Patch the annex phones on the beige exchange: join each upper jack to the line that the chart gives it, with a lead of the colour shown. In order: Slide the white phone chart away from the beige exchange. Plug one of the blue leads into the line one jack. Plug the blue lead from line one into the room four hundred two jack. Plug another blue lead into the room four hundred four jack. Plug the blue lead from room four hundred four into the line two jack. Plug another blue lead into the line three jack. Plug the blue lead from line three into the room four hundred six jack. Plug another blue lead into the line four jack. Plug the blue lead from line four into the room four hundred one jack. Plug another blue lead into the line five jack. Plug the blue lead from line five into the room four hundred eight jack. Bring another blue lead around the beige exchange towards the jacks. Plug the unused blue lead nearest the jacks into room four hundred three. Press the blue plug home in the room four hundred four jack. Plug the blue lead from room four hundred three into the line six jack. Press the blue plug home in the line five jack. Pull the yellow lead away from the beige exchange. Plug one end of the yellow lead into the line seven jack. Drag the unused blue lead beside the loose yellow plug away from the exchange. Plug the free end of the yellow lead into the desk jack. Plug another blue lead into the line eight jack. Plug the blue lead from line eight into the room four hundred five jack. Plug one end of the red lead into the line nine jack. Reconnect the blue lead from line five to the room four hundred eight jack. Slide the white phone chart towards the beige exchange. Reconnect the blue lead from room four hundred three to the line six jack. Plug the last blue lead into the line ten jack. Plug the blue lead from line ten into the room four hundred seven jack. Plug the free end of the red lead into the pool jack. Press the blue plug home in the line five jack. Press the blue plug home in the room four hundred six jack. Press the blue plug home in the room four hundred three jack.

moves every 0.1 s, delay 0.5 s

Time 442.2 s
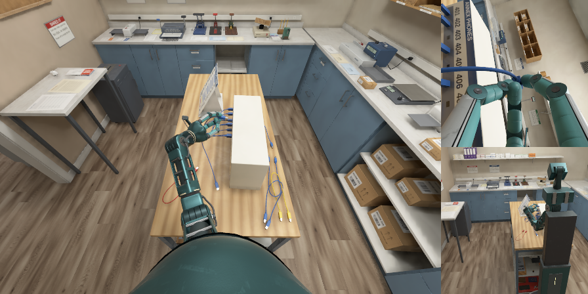C551 R499630394577496564543429444009t500492652i517510656m510494634e485637288 E500550

R500521499e500521500
R500520500e500521500
R500521500e500521501
R501520500e500521501
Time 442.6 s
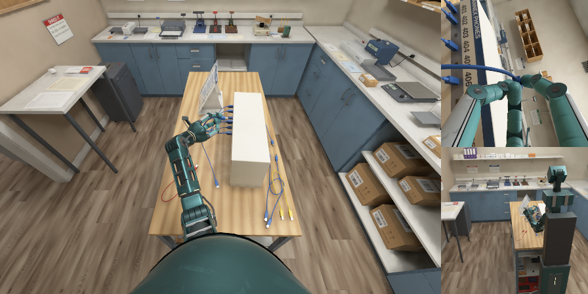C551 R499630394577496564543429444009t500492652i517510656m510494634e485637288 E500550

R500520500e500521501
R500522500e500521500
R500521500e500521500
R500519500e500521501
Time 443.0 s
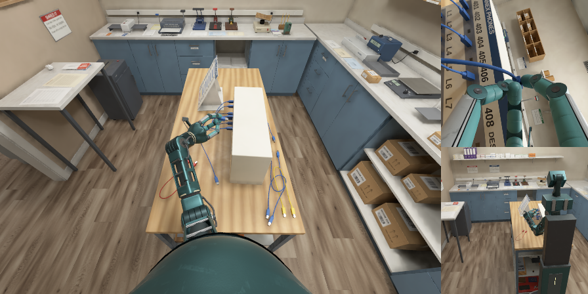C551 R499631394577496564543429444009t500492652i517510656m510494634e485637287 E500550

R500521500e500522501
R500522500e500522500
R500522500e500521500
R500520500e500520500
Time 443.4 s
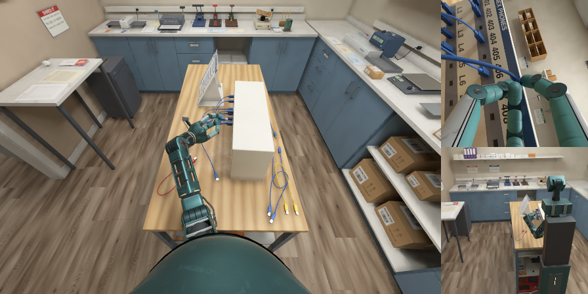C551 R499631394577496564543429444009t500492652i517510656m510494634e485637287 E500550

R500520500e500520500
R500520500e500521500
R500521500e500521500
R500519500e500521501
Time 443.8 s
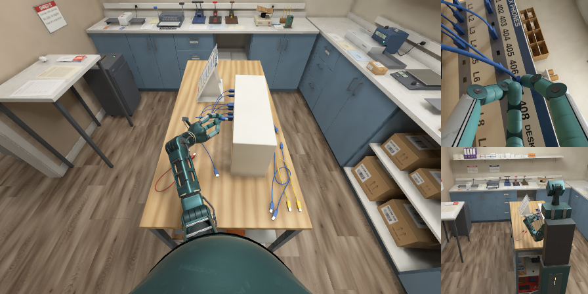C551 R499631394577496564543429444009t500492652i517510656m510494634e485637287 E500550

R500515500e499520502
R500510500e499515502
hold
hold
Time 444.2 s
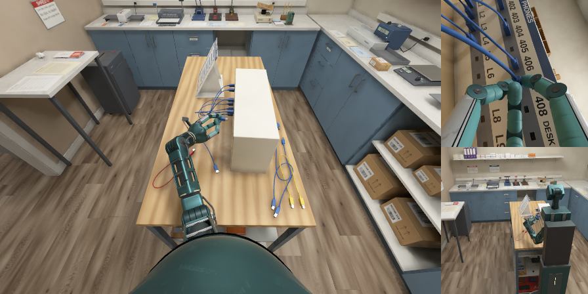C551 R499631394577496564543429444009t500492652i517510656m510494634e485637287 E500550

hold
hold
hold
Rt500499501m507496489
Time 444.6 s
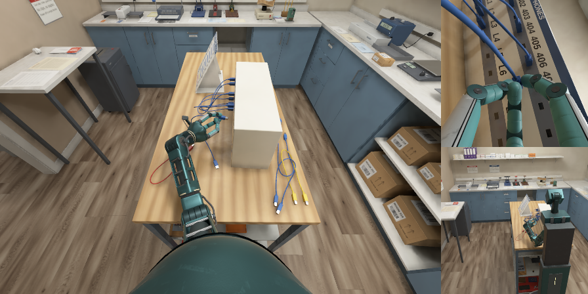C551 R499629394577496564543429444009t500492652i517510656m510494634e485637288 E500550

Rt500498501m508495488
Rt500498501m507496488
Rt500503498m503498490
Rt500508496i488493495m502499492
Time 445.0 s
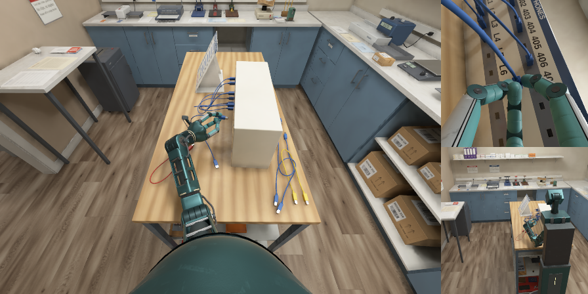C551 R499629394577496564543429444009t500492652i517510656m510494634e485637288 E500550

Rt500513494m501499493
Rt500517491m500500492
hold
hold
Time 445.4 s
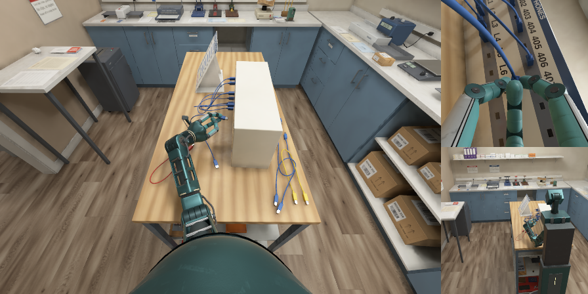C551 R499629394577496564543429444017t500486655i514508654m518490621e485637288 E500550

Rt500501500m500500495
Rt500504497
Rt500507494
Rt500509494m500500493
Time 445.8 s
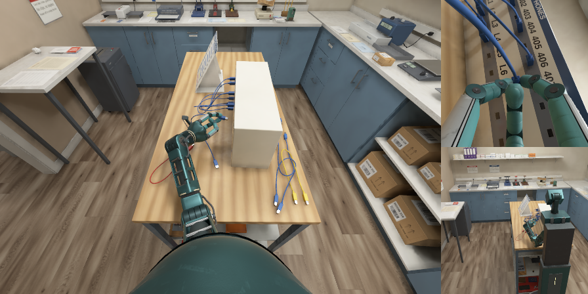C551 R499629394577496564543429444016t500492652i516509656m519489610e485637288 E500550

Rt500511493
Rt500514492
Rt500516491
Rt500517490
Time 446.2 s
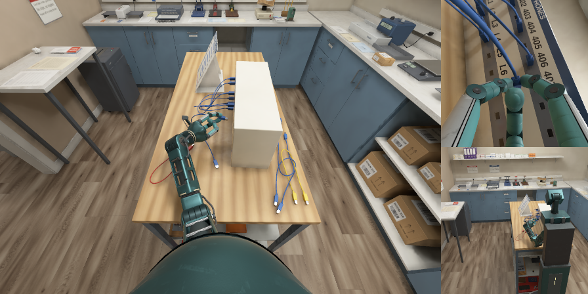C551 R499629394577496564543429444016t500490652i516509656m518489605e485637288 E500550

Rt500517490
hold
hold
hold
